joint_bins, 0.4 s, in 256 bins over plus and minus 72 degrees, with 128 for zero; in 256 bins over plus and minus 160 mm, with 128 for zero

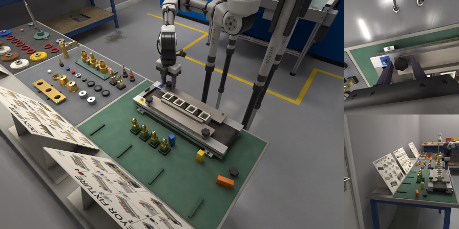R joints 100 92 -98 138 85 -83 -143, 512 -171 99, 0 0 -100, -1 100 0, 46. Torso joints 682. Base. Camera 1120 324 715, -54 -42 -73, -61 79 0

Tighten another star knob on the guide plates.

128 128 128 128 128 128 128 0 128 128 128 128
